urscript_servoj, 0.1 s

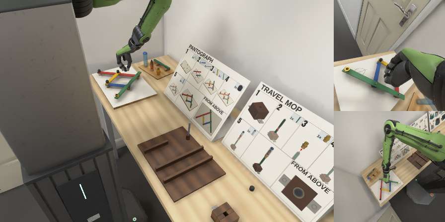R joints -56 96 105 6 67, 345 -392 146, 0 0 -100, 82 57 0, 7, tips 15 34 124, 24 57 125, 6 56 125, -10 43 55. Torso joints 820. Base. Camera -698 -16 755, 66 -40 -64, -52 -86 0
servoj([-0.9795, 1.6700, 1.8272, 0.0979, 1.1696])
rq_move(236)
set_thumb([0.015, 0.034, 0.124])
set_index([0.024, 0.057, 0.125])
set_middle([0.006, 0.056, 0.125])
set_ring([-0.010, 0.043, 0.055])
set_torso([0.820])
set_base([0.000, 0.000, 0.0000])

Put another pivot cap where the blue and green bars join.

servoj([-0.9779, 1.6715, 1.8304, 0.0953, 1.1716])
rq_move(255)
set_thumb([0.017, 0.051, 0.118])
set_index([0.021, 0.045, 0.121])
set_middle([0.006, 0.049, 0.122])
set_torso([0.792])
set_base([0.000, 0.000, 0.0004])
